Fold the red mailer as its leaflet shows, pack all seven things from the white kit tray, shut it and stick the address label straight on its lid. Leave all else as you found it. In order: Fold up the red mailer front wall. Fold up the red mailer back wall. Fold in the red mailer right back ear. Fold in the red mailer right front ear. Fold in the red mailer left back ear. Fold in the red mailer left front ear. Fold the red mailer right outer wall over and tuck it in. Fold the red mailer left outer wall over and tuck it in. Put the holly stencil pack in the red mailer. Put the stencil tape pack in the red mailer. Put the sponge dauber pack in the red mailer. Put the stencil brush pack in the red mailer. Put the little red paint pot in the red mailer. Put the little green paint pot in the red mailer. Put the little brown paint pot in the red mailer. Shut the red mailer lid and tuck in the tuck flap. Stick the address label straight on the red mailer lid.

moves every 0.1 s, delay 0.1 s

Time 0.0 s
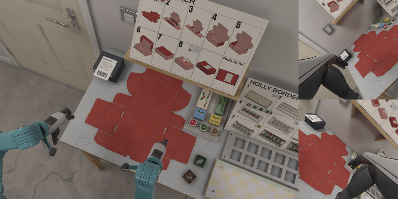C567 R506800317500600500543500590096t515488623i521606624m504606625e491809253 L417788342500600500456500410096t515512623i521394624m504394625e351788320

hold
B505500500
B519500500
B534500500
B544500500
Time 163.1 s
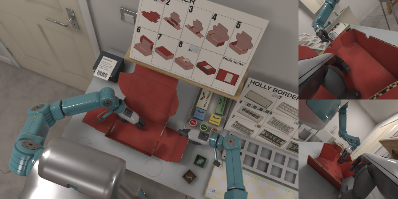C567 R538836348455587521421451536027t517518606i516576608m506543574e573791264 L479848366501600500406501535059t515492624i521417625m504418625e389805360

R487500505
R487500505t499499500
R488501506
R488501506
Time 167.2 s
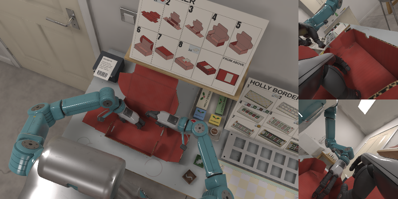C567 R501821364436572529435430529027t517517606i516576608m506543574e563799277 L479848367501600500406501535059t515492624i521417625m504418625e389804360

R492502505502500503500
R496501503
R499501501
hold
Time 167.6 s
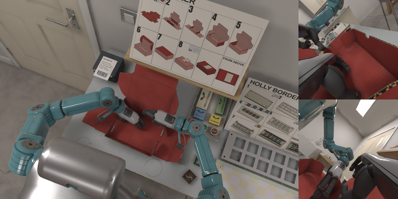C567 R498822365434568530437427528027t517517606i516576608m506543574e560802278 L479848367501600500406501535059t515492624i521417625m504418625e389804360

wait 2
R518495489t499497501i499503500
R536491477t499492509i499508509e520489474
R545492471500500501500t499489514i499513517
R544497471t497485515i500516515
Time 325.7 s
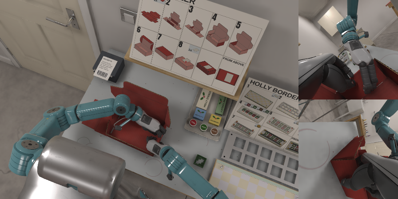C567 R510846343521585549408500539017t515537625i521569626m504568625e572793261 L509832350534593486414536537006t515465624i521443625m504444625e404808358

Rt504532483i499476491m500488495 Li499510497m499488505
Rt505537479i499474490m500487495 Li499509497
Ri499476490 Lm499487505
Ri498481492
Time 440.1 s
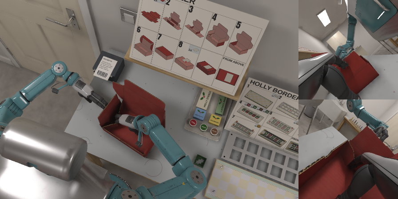C567 R474848363495600504415493552096t515490623i521605624m504602626e538796292 L441829384548582468432558545096t515513623i521396625m505393626e351807366

R501505498502500505500 L511500493m499500500
R501505499502500504500m500503500 L509501494
R501506498 L507500496
Rm499503500 L504500498
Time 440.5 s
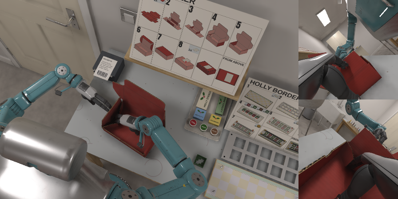C567 R474848363491599506415490552096t516490623i521605624m505604626e539796290 L444828381548582469432557545096t515513623i521396625m504394626e352808367

Rt501502500 Lm500499499
Ri500501500m499502499 L501501500
hold
Rt501503501
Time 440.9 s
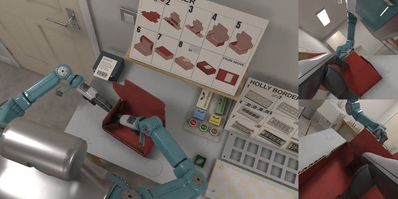C567 R474848363492599506415490552096t515491623i521606624m504606625e539796290 L445828381548582469432557545096t515513623i521396625m504394625e353808367

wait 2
Rm499501500
hold
Rm500488501
Ri501491503m500483501
Ri501478505m500485500
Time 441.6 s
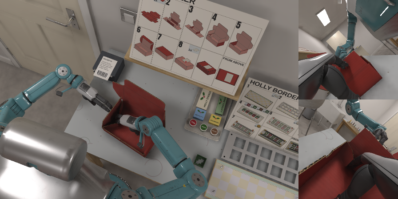C567 R474848363492599506415490552096t515491623i521605625m504605625e539796290 L445829381548582469432558545096t515513623i521396625m504394625e353808367

Ri501478504
Ri500483502
Ri500490500 Lm500498500
Rt501503501i499492500
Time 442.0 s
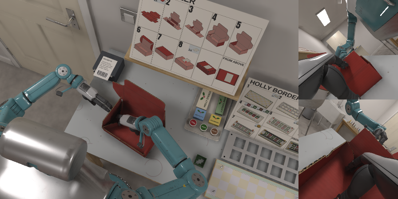C567 R474848363491599506415490552080t516491623i522582629m504590625e539796290 L445829381548582469432557545096t515513623i521396625m504394625e353808367

Ri499493499
Ri500494499 Lm500499500
Ri500496499
Ri500495498
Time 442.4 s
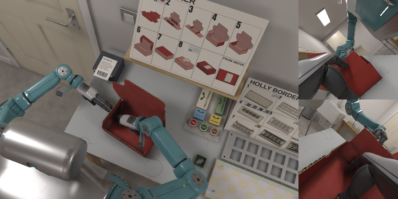C567 R474848363491599506415490552075t516491623i521572628m504590625e539796290 L445829381548582469432557545096t515513623i521396625m504393625e353808367

Ri500495498
Ri500494498
hold
hold
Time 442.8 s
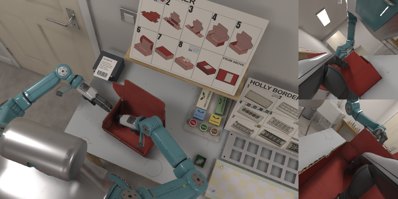C567 R474848363491599506415489552071t516491623i521564626m504590625e539796290 L445829381548582469432557545096t515513623i521396625m504393625e353808367

hold
hold
Lm500500501
Lm501500500
Lm501500500
Lm500500499
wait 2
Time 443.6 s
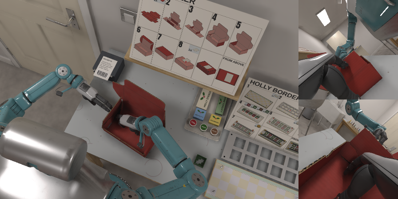C567 R474848363491599506415489552071t516491623i521563626m504590625e539796290 L445829381548582469432558545096t515513623i521396625m505394625e353808367

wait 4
Lm499499501
hold
hold
hold
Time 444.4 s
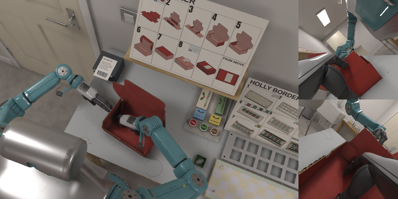C567 R474848363491599506415489552071t516491623i521563626m504590625e539796290 L445828381548582469432558545096t515513623i521396625m504394626e353808367

hold
hold
L501500500m500499499
hold
hold
hold
hold
hold
Lm501499500
hold
hold
hold
hold
Lm500499500
hold
hold
hold
hold
hold
hold
hold
Lm499499500
hold
hold
hold
hold
hold
hold
hold
Lm500499500
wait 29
Lm501499499
hold
hold
hold
hold
Lm499500500
hold
Lm499500501
hold
hold
hold
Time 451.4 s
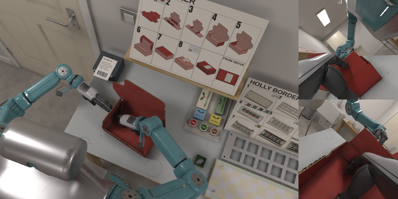C567 R474848363491599506415489552071t516491623i521563626m504590625e539796290 L445828381548582469432558545096t515513623i521396625m504394626e353808367

hold
Lm500499500
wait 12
Lm500499499
hold
hold
hold
Lm500499500
hold
hold
hold
hold
hold
Lm500499501
hold
hold
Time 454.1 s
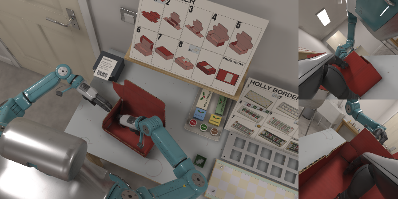C567 R474848363491599506415489552071t516491623i521563626m504590625e539796290 L445828381548582469432557545096t515513623i521396625m504394625e353808367

R499507497502496501500
R498507495503492500500
R498507494503490500500
R498507494503491500500 Lm500499499
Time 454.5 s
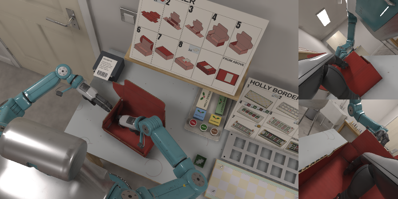C567 R474848362493599507412490547071t516491623i521563626m504590625e539796291 L445828381548582469432558545096t515513623i521396625m504394626e353808367

R498507495503493500500
R499507496503495501500 L500500501
L496500503500500501500
L491499506501500502500
